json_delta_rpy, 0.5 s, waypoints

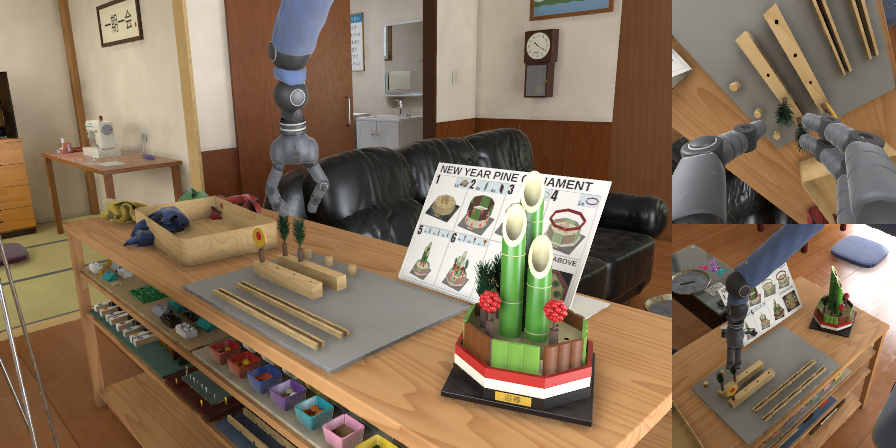R 801 51 185, 11 13 -99, -76 65 0, 44, tips 0 -34 177, 15 33 178, -15 32 178. Camera -20 -967 476, 66 71 -25, 73 -69 -4

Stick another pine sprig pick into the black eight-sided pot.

{"arm": {"position": {"x": 2.9, "y": 0.8, "z": -41.9}, "rotation": {"roll": -0.3, "pitch": -0.3, "yaw": 0.0}, "grip": 0.30, "thumb": {"thumb_x": 0.0, "thumb_y": -0.9, "thumb_z": 0.3}, "index": {"index_x": 0.0, "index_y": 0.1, "index_z": -0.1}, "middle": {"middle_x": 0.0, "middle_y": 0.5, "middle_z": -0.1}}}
